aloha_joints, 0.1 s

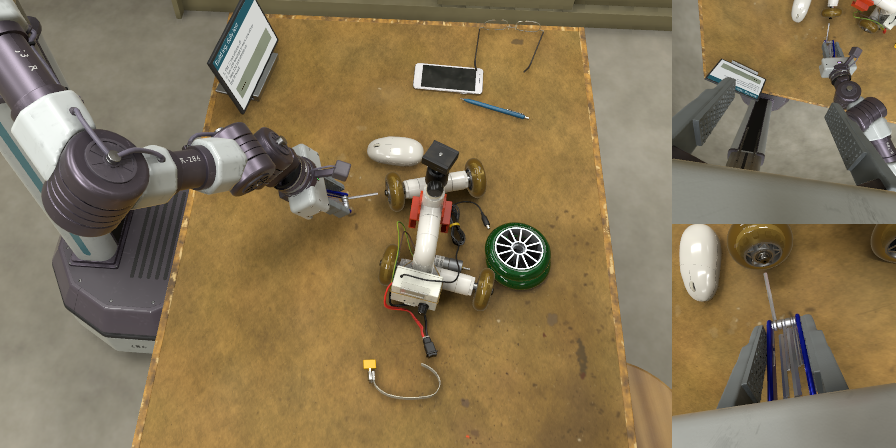R joints 65 50 -106 96 -21 -26 -75, 558 -236 846, 50 23 -84, 27 -96 -10, 36. L joints 146 -15 -140 76 -30 66 -167, 509 -71 1291, 0 0 -100, 0 -100 0, 104. Torso joints 835. Camera 628 -891 1896, -6 50 -86, 100 8 -2
[2.544, -0.257, -2.439, 1.329, -0.519, 1.146, -2.906, 1.00, 1.142, 0.874, -1.851, 1.677, -0.361, -0.450, -1.313, 0.35, 0.835]

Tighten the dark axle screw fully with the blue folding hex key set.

[2.544, -0.257, -2.439, 1.328, -0.519, 1.147, -2.906, 1.00, 1.165, 0.682, -1.886, 1.741, -0.652, -0.985, -1.206, 0.00, 0.835]
